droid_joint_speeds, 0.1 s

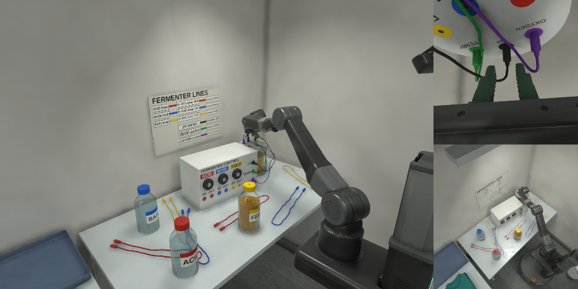R joints 21 63 34 -15 39 -160, 837 -405 1017, 59 -40 -70, 55 84 -1, 27. Torso joints 430. Base. Camera -224 863 1537, 70 -64 -33, -68 -73 -3

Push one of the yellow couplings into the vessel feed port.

[-0.02, -0.22, 0.16, 0.00, 0.06, 0.01, 0.75, 0.000, 0.000, 0.000, 0.00]
